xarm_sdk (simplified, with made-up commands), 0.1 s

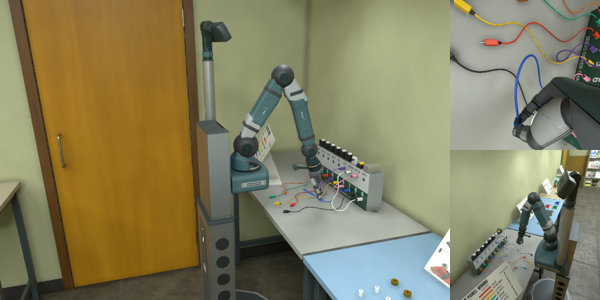R 383 -105 87, 0 -61 -79, 48 70 -53, 0, tips 14 36 123, 17 56 124, 7 45 62. Base. Camera -425 -1480 812, 24 92 -30, 96 -26 -3
arm.set_servo_cartesian([383.5, -105.3, 86.9, -146.2, 17.0, 156.3])
arm.set_gripper_position(0)
arm.move_thumb(13.8, 36.1, 122.8)
arm.move_index(16.7, 55.9, 124.1)
arm.move_middle(6.6, 45.3, 62.1)
base.move(0.0, 0.0, 0.0)

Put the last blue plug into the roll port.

arm.set_servo_cartesian([392.2, -52.9, 94.9, -144.3, 13.5, 170.3])
arm.move_thumb(20.2, 69.9, 105.7)
arm.move_index(23.0, 23.0, 104.7)
base.move(-0.1, 0.0, 0.0)
